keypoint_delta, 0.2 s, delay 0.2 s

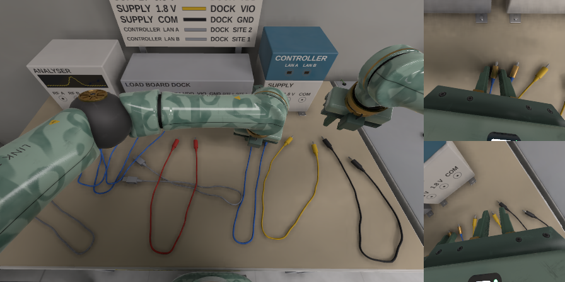R 313 372 332, 16 92 36, 92 0 -38, 22. L 122 458 349, 9 92 39, 97 2 -26, 22. Base. Head 0 54. Camera 473, 0 80 59, 100 0 0

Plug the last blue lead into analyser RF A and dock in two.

R500500500 L499501501481500506523501494 B500500500 E500499
